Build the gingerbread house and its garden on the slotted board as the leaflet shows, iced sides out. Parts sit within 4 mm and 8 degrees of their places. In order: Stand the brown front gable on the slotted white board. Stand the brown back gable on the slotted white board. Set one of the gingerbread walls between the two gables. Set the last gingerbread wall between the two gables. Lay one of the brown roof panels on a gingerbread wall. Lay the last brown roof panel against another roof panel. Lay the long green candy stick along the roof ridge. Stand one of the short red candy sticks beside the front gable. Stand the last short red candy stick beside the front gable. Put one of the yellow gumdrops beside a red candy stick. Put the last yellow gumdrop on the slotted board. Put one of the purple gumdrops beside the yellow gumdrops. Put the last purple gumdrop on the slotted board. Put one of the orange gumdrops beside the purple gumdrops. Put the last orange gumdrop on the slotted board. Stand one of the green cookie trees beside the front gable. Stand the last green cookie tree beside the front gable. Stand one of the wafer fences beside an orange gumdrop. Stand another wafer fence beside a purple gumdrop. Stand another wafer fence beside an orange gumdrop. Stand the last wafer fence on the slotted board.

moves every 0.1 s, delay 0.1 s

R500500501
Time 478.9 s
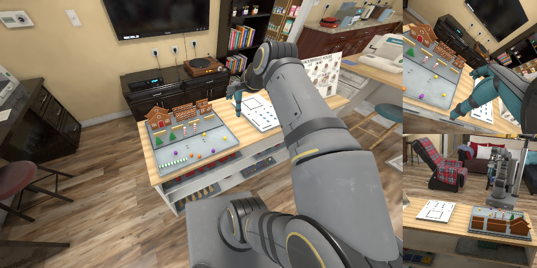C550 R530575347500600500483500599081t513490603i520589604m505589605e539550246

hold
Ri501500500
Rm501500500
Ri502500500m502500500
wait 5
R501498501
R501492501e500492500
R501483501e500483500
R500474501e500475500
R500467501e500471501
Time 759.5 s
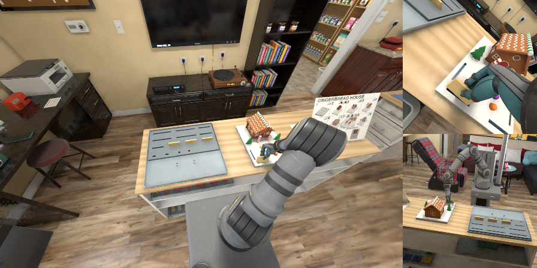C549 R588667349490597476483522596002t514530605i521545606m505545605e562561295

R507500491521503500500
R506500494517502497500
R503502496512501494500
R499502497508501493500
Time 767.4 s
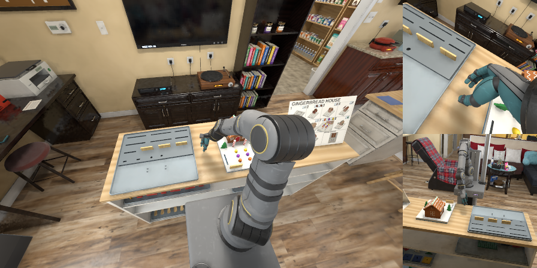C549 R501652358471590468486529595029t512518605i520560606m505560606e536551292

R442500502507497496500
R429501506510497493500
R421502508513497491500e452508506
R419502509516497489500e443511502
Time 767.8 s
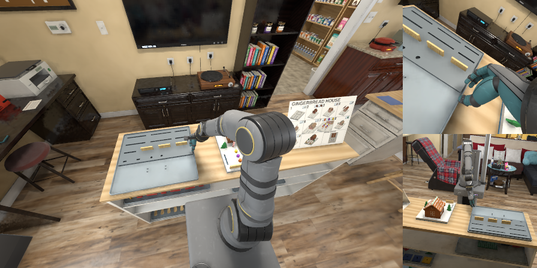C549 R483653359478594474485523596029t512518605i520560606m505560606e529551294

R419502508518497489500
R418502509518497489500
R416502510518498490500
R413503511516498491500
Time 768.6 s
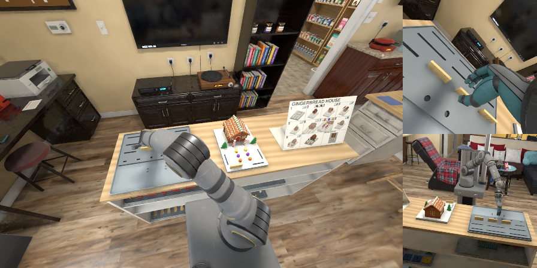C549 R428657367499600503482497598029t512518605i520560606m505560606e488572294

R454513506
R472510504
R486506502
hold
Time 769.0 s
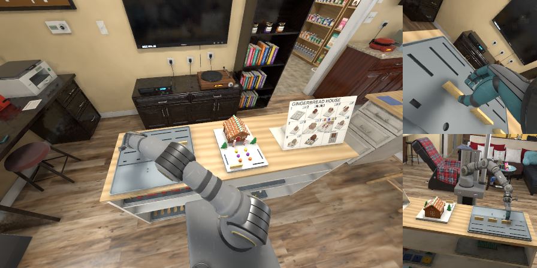C549 R417660368500600504482496598029t512518605i520560606m505560606e482582297

hold
hold
hold
R502508501
R503516502t500505500i500494500m500497500
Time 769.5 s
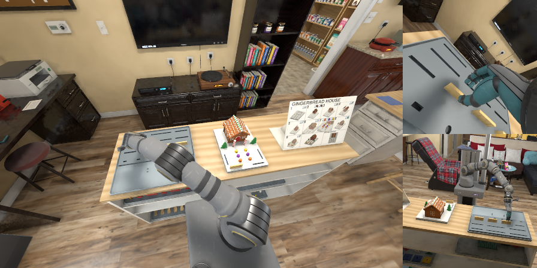C549 R416661368499600504482496598029t512518605i520560606m505560606e481584297

R503522502499500501500t500507500i500492500m500494500
R502522501t500507500i500492499
R502515501t500506500i500492499m500494500
R501508500500500500500t500505500i500493500m500494500
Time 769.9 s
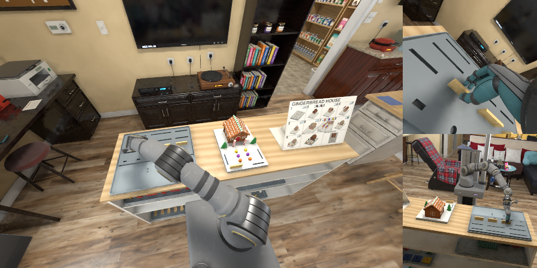C549 R416667369498600504482496598016t512525605i520552606m505555606e480586298

Rt500505500i500495500m500494500
Rt500506500i500494500m500494500
Rt500506500i500494500m500494500
Rt500501499i500498499m500494499
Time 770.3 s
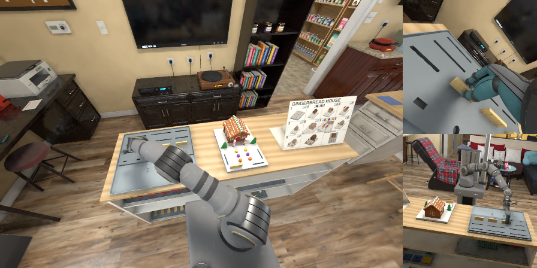C549 R416668369499600504482496598004t513530605i521546607m505547606e480588298

R501498500t500506498i499495498m500498498
R501495500t501512496i499494498m500497498
R501490500t502519493i498494497m500497497
R502485500i498494497m500496498
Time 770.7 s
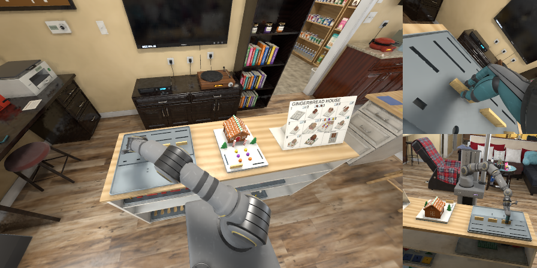C549 R416667369499600504482496598003t513529605i520544606m505545605e480587298

R502482500
R502481501t502517494
R501485500
hold
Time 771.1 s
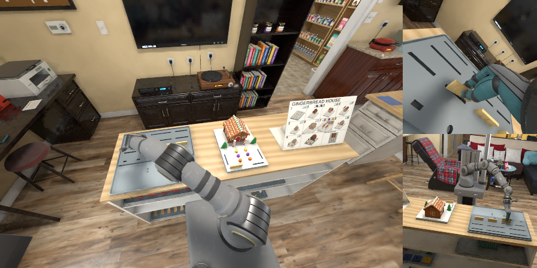C549 R417663369499600504482496598002t511530605i520543606m506546605e481584297

hold
hold
hold
R508493495
R518488489500501500500
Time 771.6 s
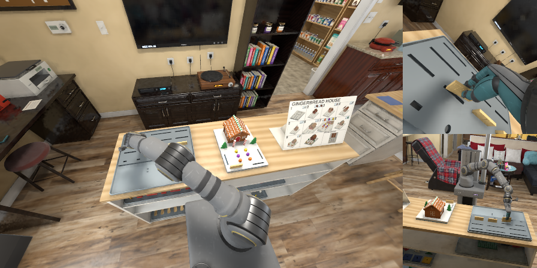C549 R417661368499600504482496598002t511530605i520543606m506546605e482583297

R533482484499504499500t505517494m499494497
R547478481498509499500
R561478482497515498500
R570480485497519498500
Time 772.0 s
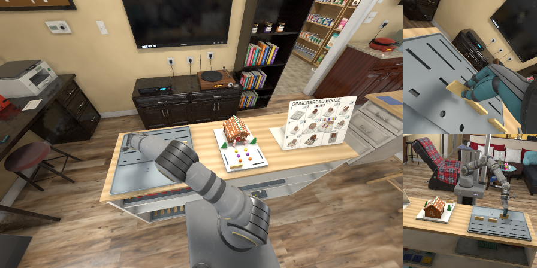C549 R424657364499600503486496599002t511530605i520543606m506546605e485574293

R576485490496522497500
R578490493495524497500
R579493496494526497500
R578495498494527497500
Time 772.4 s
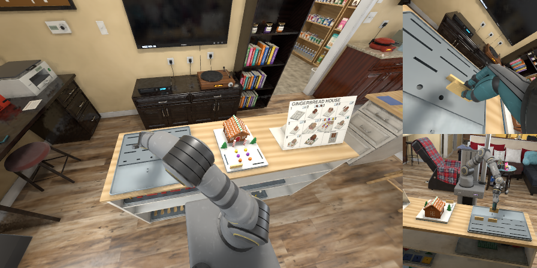C549 R447651360501600500507500600002t511530605i520543606m506546605e494562287

R578496500494528498500
R577497501494529498500
R577497501494529499500
R576497501494529499500
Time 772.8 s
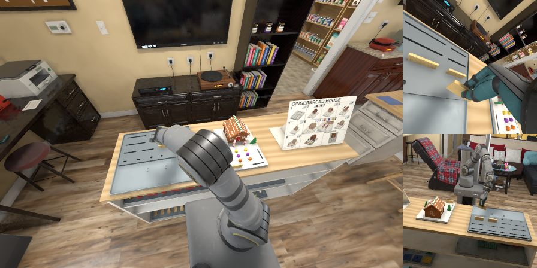C549 R471650360502600493536506593002t512530605i520543606m506546605e501557286

R576497502494529499500
R576498502493530500500
R575498502494529501500
R575498502494529501500
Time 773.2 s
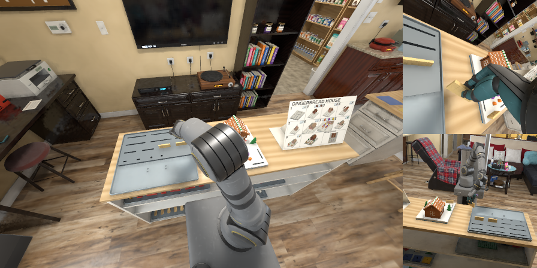C549 R495649360499599486563511577002t512530605i520543606m506546605e508554287

R576498502494529502500t506517494i499495498
R576499502494529502500
R576499502495528502500
R576499502495528502500
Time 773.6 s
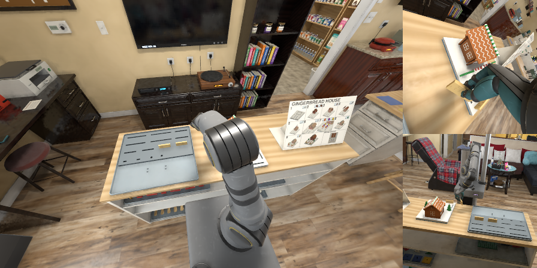C549 R518649360492598481584517552002t512530605i520543606m506546605e513553290

R577500502495527503500
R578502502496526503500
R579505502497525503500
R580509502497523503500
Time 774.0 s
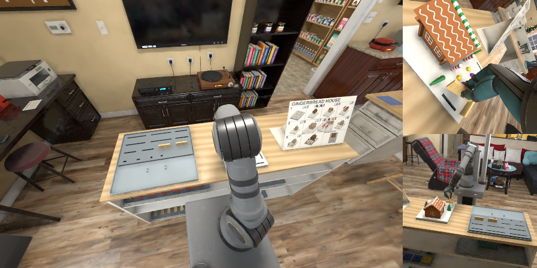C549 R542649361483596480595522523002t513530605i520543606m506546605e517555296

R581515502498521503500
R582520502498518503500
R578523502499513502500
R570523502
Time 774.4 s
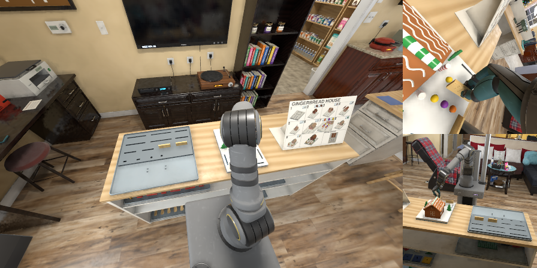C549 R567653362474595482597526499002t513530605i520543606m506546605e524560308

R556520502
R541515501
R525509501
hold
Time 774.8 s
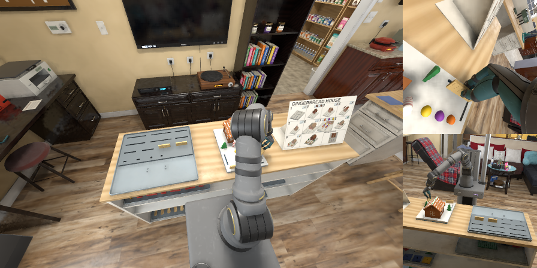C549 R586660362472595483596527493002t513530605i520543606m505546605e532567316

hold
hold
hold
hold
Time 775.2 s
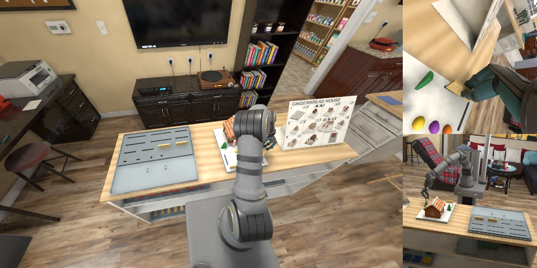C549 R590661362472595483596527493002t513530605i520543606m505546605e534568317

R500504497502499499500
R499508494503497498500
R499510494
R499510496
R501508498
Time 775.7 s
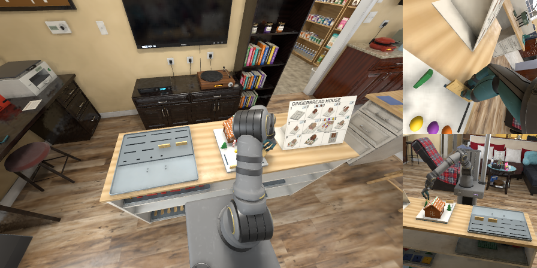C549 R589663361474595485597525496002t513530605i520543606m505546605e533568317

R503505499
R505503499
R505502499500500498500
R500501499503499490500
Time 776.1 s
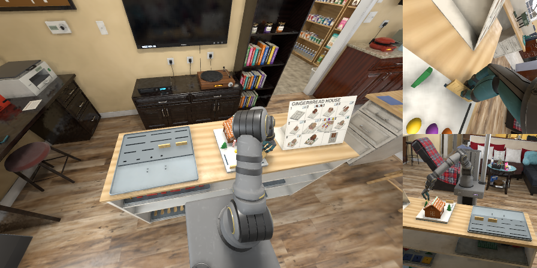C549 R590665360475596485597525496002t513530605i520543606m505546605e533568317

R494500499505498482500
R489499501506497478500
R489499504507497480500
R492500503508498485500
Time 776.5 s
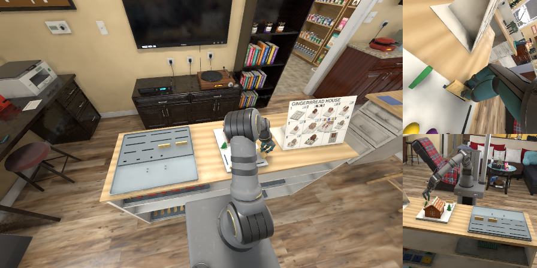C549 R589665360489599489599511499002t513530605i520543606m506546605e526569317

R495501500509499491500
R498502498510500496500
R499502497509500498500
R500503497507500499500
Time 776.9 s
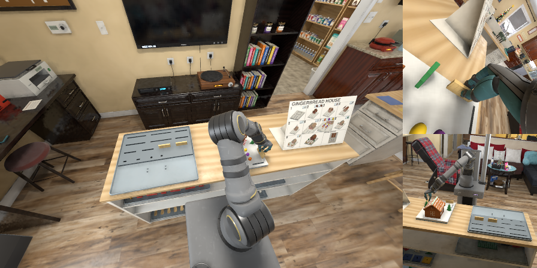C549 R588665361502600498600498501002t513530605i520543606m506546605e517570316

R500504497
hold
hold
hold
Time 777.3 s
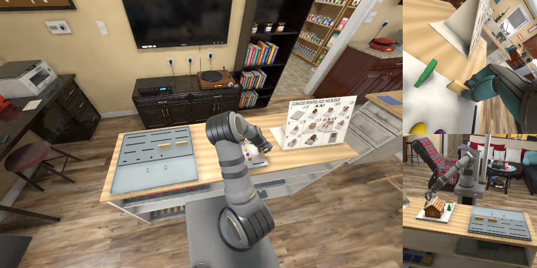C549 R588667360503600504600497500002t513530605i520543606m506546605e515570316

hold
R500502500
R500503501499500500500
R500504501
R500505501499500501500t502513495i499497499m499496498
